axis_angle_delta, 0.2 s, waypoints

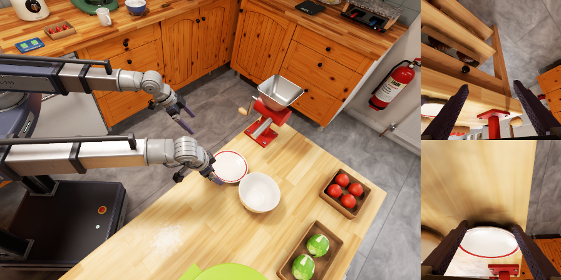R 810 -45 21, 40 23 -89, -50 86 0, 80. L 721 170 37, 57 0 -82, 0 100 0, 80. Camera 738 -451 746, 7 60 -79, 100 0 8

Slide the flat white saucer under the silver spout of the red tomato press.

right position: 3.0 2.6 0.0; rotation: 0.32 -0.70 0.64 0.1
left position: 0.0 0.0 0.0; rotation: 0.04 1.00 0.03 0.7
